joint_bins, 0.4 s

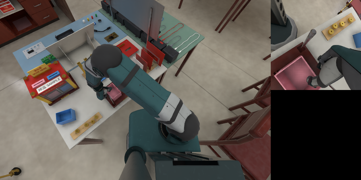R joints -58 56 99 25 -87, 340 380 892, 49 -35 -80, -65 47 -60, 0, tips 14 26 124, 21 38 67, 5 41 64. Torso joints 789. Base. Head 0 66. Camera -1 173 1717, 41 0 -91, 0 -100 0

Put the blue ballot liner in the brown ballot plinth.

120 122 120 142 217 1 128 129 128 128 128 128 128 128 128 128 128 128 128 128 128
